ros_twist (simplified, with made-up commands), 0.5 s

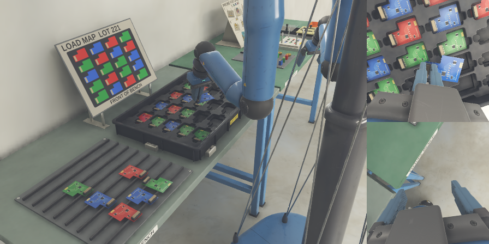R 341 -474 114, 39 -20 -90, -45 -89 0, 94. L 445 141 102, 32 -6 -94, -16 -99 1, 10. Base. Camera -524 932 729, 69 -51 -51, -62 -79 -4

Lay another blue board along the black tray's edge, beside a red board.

right_twist: {linear: {x: 0.000, y: 0.000, z: 0.000}, angular: {x: 0.00, y: 0.00, z: 0.00}}
right_gripper: {position: 0.094}
left_twist: {linear: {x: 0.105, y: -0.193, z: -0.029}, angular: {x: 0.01, y: -0.04, z: 0.65}}
left_gripper: {position: 0.000}
cmd_vel: {linear: {x: 0.000, y: 0.000}, angular: {z: 0.000}}
